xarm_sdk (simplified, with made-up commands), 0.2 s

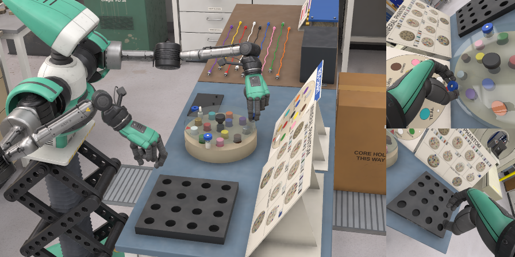R 433 -343 181, 0 0 -100, 100 1 0, 31, tips 15 24 124, 23 70 125, 6 70 125, -10 40 66, -22 39 59. L 669 94 96, 0 0 -100, -31 95 0, 23, tips 17 -27 125, 24 -64 125, 6 -66 126, -9 -40 61, -21 -40 54. Base. Camera 849 -1540 1039, -20 83 -52, 98 20 -5
right.set_servo_cartesian([432.8, -342.7, 181.0, -180.0, 0.2, 90.8])
right.set_gripper_position(271)
right.move_thumb(14.8, 24.2, 124.0)
right.move_index(23.4, 69.5, 124.9)
right.move_middle(6.0, 70.0, 125.1)
right.move_ring(-10.0, 40.2, 65.8)
right.move_little(-21.7, 39.1, 59.2)
left.set_servo_cartesian([669.2, 94.2, 96.3, 179.9, 0.3, -161.9])
left.set_gripper_position(201)
left.move_thumb(17.3, -26.9, 124.6)
left.move_index(24.1, -63.7, 125.4)
left.move_middle(5.5, -65.5, 125.5)
left.move_ring(-9.5, -40.4, 60.7)
left.move_little(-21.3, -39.8, 54.3)
base.move(0.0, 0.0, 0.0)

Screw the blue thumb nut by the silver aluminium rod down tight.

right.set_servo_cartesian([432.9, -342.0, 181.2, -180.0, 0.3, 90.8])
right.set_gripper_position(267)
right.move_thumb(15.1, 24.5, 124.1)
right.move_index(23.4, 69.4, 125.0)
right.move_middle(6.0, 69.8, 125.1)
right.move_ring(-10.0, 40.3, 65.8)
right.move_little(-21.5, 39.1, 59.1)
left.set_servo_cartesian([668.4, 94.2, 95.9, 179.8, 0.3, -142.9])
left.set_gripper_position(226)
left.move_thumb(16.3, -25.9, 124.6)
left.move_index(24.1, -66.7, 125.4)
left.move_middle(5.5, -68.5, 125.5)
left.move_ring(-9.6, -40.4, 61.1)
left.move_little(-20.9, -40.5, 54.2)
base.move(0.1, 0.1, 0.0)
